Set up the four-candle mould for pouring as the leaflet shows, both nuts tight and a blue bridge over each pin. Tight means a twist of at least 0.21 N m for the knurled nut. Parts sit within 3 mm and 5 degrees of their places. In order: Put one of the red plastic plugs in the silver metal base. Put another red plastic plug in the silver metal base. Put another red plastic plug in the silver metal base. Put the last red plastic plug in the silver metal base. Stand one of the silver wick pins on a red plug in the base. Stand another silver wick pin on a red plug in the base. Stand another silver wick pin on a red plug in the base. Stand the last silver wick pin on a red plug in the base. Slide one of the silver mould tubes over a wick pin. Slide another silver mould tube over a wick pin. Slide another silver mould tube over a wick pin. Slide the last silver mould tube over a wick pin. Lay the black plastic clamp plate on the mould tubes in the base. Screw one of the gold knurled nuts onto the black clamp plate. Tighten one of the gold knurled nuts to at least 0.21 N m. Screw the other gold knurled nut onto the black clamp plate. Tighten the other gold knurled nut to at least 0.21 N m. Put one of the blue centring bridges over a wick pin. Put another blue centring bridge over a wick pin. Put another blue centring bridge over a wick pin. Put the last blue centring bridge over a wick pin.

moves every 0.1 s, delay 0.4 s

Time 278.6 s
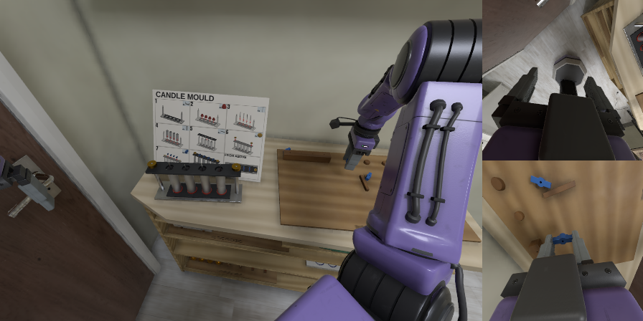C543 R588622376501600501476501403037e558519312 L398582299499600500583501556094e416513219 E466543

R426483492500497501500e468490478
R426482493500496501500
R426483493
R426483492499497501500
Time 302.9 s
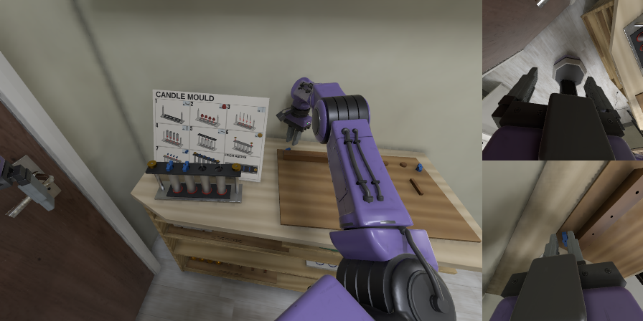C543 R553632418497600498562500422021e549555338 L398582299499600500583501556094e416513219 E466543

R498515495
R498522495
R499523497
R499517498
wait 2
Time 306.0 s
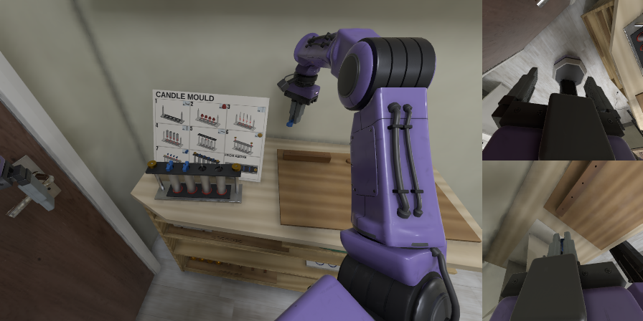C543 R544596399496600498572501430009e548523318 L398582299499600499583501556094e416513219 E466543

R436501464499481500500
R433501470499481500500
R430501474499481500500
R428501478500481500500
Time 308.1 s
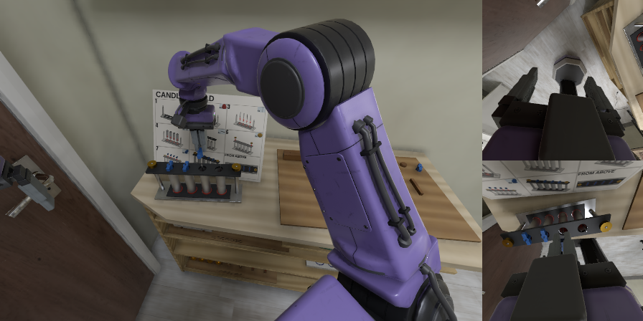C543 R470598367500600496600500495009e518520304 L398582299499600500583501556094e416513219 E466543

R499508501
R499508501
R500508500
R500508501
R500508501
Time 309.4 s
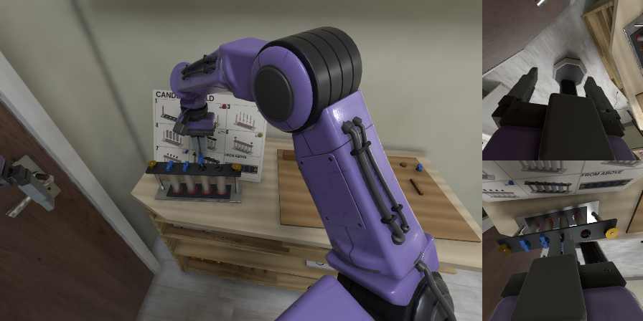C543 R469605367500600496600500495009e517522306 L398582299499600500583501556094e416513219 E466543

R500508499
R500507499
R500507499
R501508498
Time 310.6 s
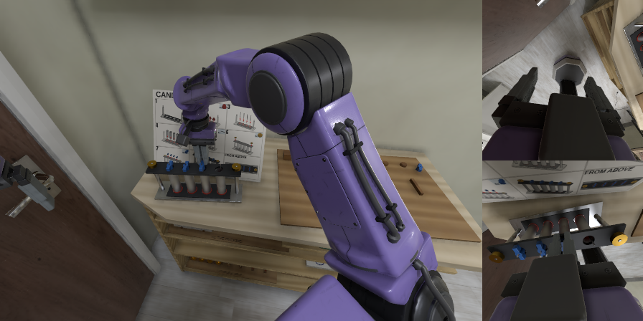C543 R470612367500600496600500495009e515524307 L398582299499600500583501556094e416513219 E466543

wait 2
R500502500
R500501500
R500500500
R501499500
R501500499
R501501499
R501502499
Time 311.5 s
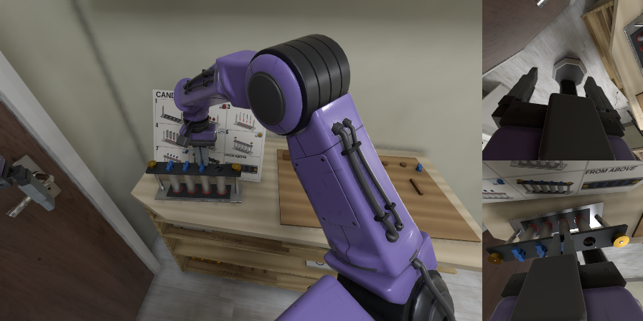C543 R470613367500600496600500495009e515524307 L398582299499600500583501556094e416513219 E466543

hold
R501502499499500500500
hold
hold
hold
R500500500500500500500
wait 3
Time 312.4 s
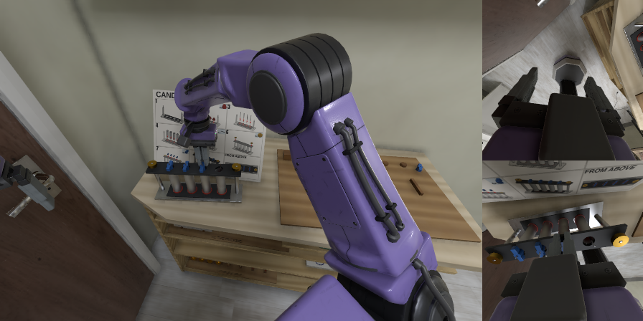C543 R470613367499600495600500495009e516524307 L398582299499600500583501556094e416513219 E466543

R500500500500500500515
R500500500500500500513
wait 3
R500496500
R500492500
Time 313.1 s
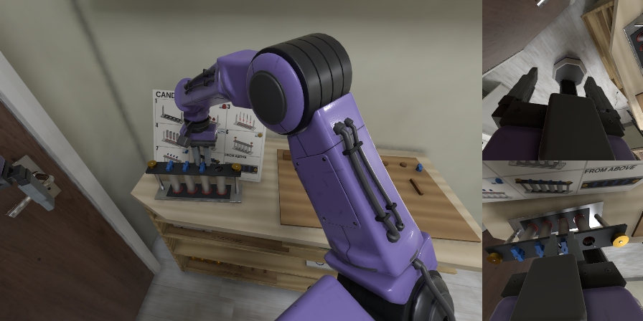C543 R470613367499600495600500495022e516524307 L398582299499600500583501556094e416513219 E466543

R500485500
R501479500500500500503
R516476499500497500500
R535476498501492500504
R555483496501488500500
R568489494501485500503
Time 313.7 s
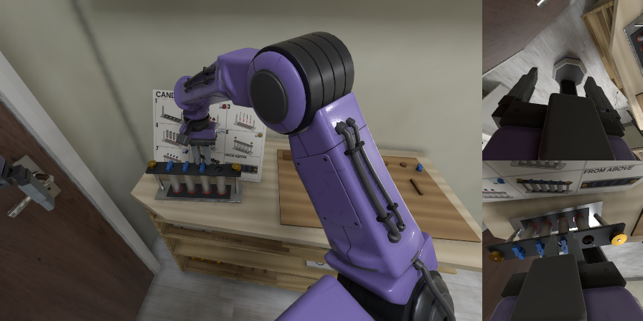C543 R470610366499600495600500495024e516523306 L398582299499600500583501556094e416513219 E466543

R575495494500484500500
R577499495500483500504
R577501495500483500500
R577503495501483500503
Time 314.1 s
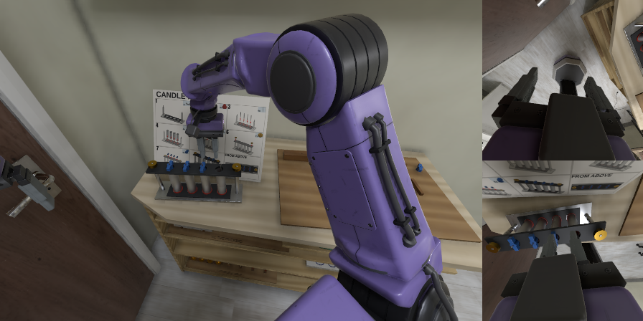C543 R481603366499600497600501503032e526516302 L398582299499600500583501556094e416513219 E466543

R578503494501483499500
R578503495501483499504e531491481
R578502495501483499500e504491477
R577501496501483499503e486492477
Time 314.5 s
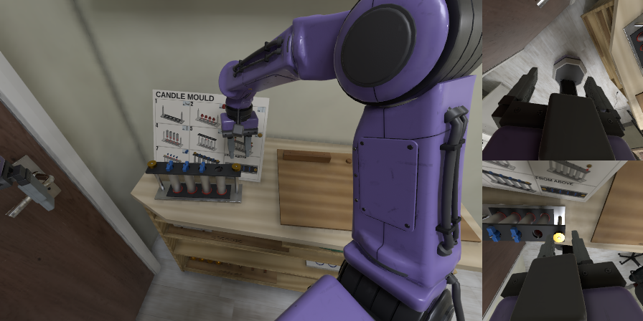C543 R504603365499600497598501521039e542511299 L398582299499600500583501556094e416513219 E466543

R576500497501483500500e482494482
R577500497501483500504e489497490
R578501496501483500500e497499496
R578502495501483500503e504500500
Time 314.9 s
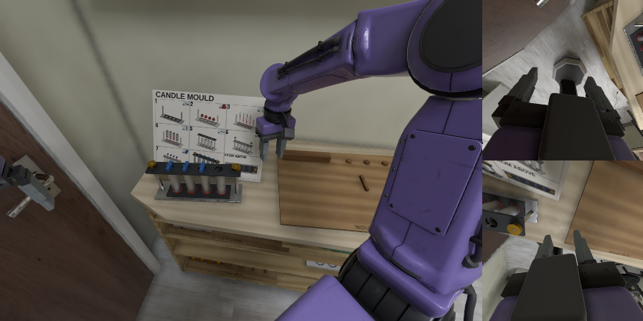C543 R528604363499600498592501539046e548508292 L398582299499600500583501556094e415513219 E466543

R576503494501483499500e509501503
R573502494501484499500e513502506
R562501496501486499500e511503508
R550501497501489499500e507503509
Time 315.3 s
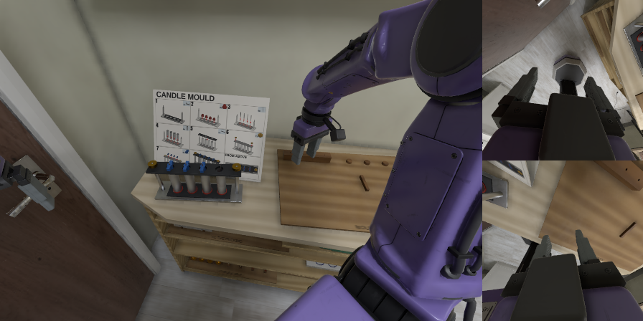C543 R552604362499600499584502555053e547507290 L398582299499600500583501556094e416513219 E466543

R533501499e502503508
R518500500500497499504e500502505
R507500500e499501503
Re499500501
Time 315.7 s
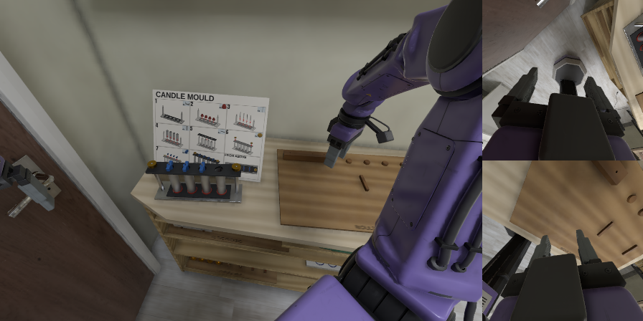C543 R574605360498600500573501568053e551508292 L398582299499600500583501556094e416513219 E466543

R501500500500500500497
R501500500
hold
hold
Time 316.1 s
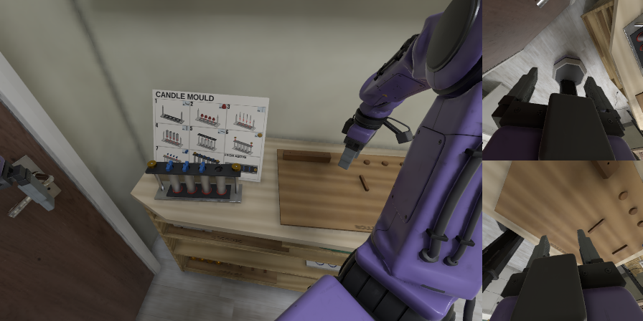C543 R580605360499600500570501571057e551508293 L398582299499600500583501556094e416513219 E466543

hold
hold
B500500496
B500500487
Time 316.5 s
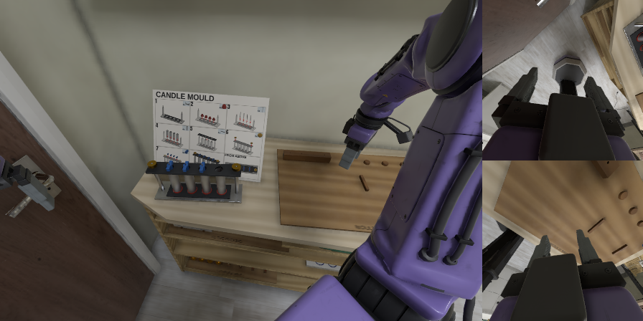C543 R580605360499600500570501571054e552508293 L398582299499600500583501556094e416513219 E466543

B500500476
R501500499 B500500465
R502500499 L502499501 B500500455
B500500446
L501500501 B500500438
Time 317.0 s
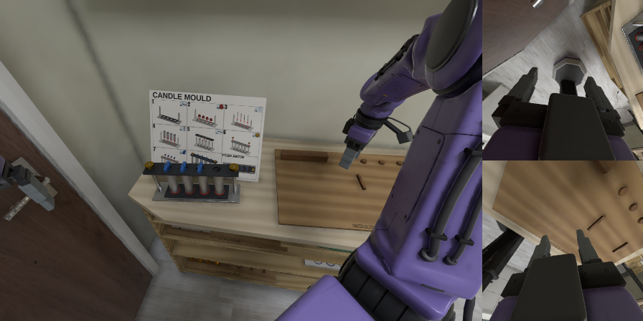C543 R580605360499600500570501571054e552508293 L398583299499600500583501556094e416513219 E466543

R501500500 L501500501 B500500431
R501500500 B500500425
B500500422
R501500499 B500500419
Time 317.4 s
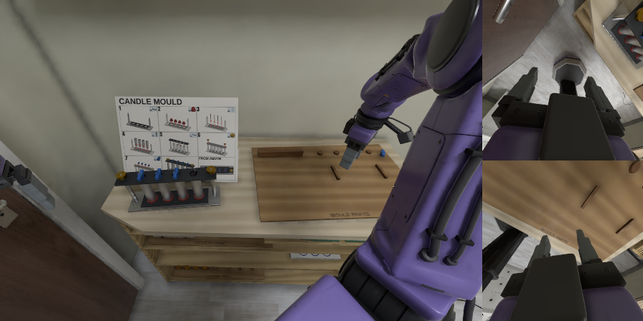C543 R580605360499600500570501571054e552508293 L398582299499600500583501556094e416513219 E466543

B500500418
B500500418
B501500421
B501500424
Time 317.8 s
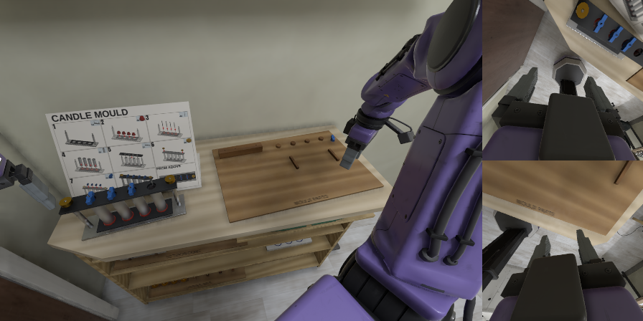C543 R581605360499600500570501571054e552508293 L398582299499600500583501556094e416513219 E466543

B500500429
B500500436
B500500444
B500500452
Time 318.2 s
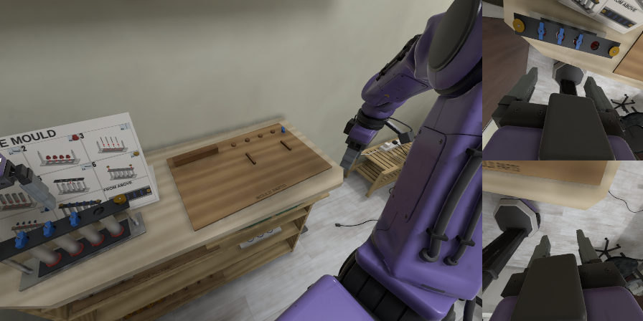C543 R581605360499600500570501571054e552508293 L398582299499600500583501556094e416513219 E466543

R499500500 L499500499 B500500461
R498500501 B500500472
L499500499 B500500483
R498499501 L498500498 B501500495
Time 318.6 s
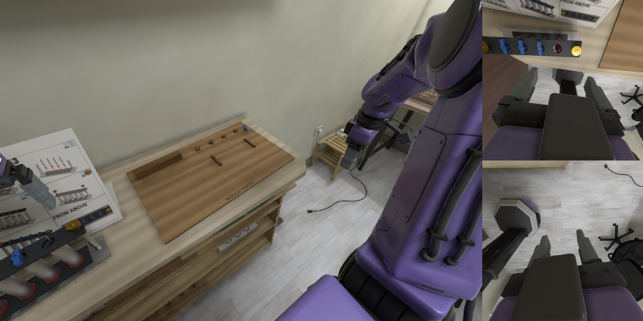C543 R581605360499600500570501571054e552508293 L398582299499600499583501556094e416513219 E466543

R498499500 B506500509
B516501526
R497500502 B526501543
R495501504500499499500 L495503502 B535502554
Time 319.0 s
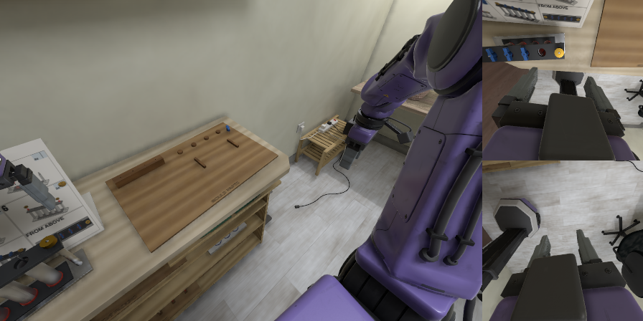C543 R580605360499600500570501571054e551508293 L398582299499600500583501556094e416513219 E466543

B540502563
R497500501 B543503568
B543503568
B540502563
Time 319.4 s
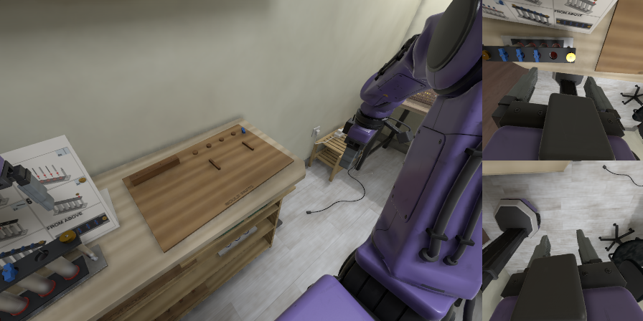C543 R580605360498600500570501571054e551508294 L398582299499600500583501556094e415513219 E466543

B534502553
B525501541
B515501524
R504499497
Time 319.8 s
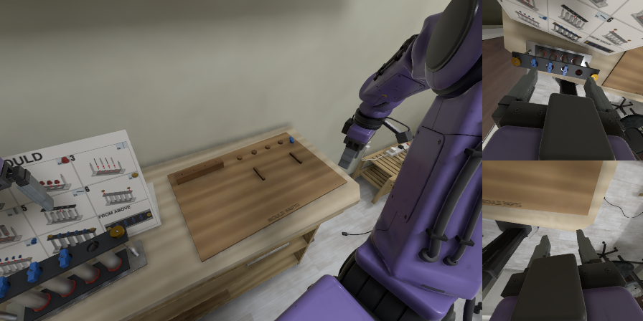C543 R580605360499600500570500572054e552508293 L398583298499600500583501556094e416513218 E466543

R505499496 L504497498
hold
hold
hold
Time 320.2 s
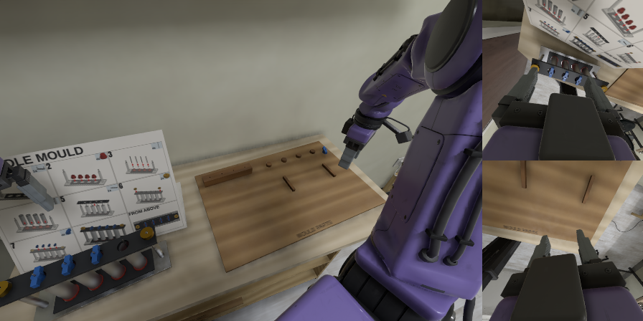C544 R580605360500600500570500572054e552508293 L398583298500600499583501556094e416513218 E466543

hold
R500500500
hold
hold
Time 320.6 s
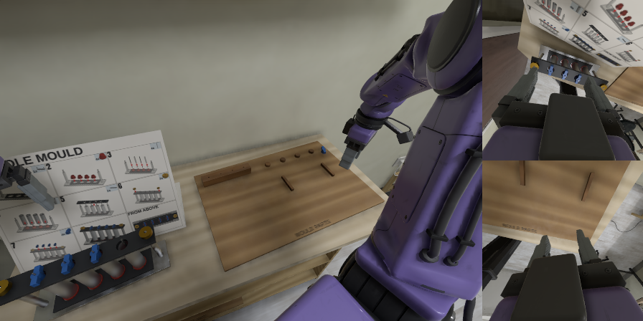C543 R580605360499600500570500572054e551508293 L398582299499600500583501556094e416513219 E466543

hold
hold
R501503510500496500500e499504511 L493500495
R503507521500492500500e497509523 L487500490
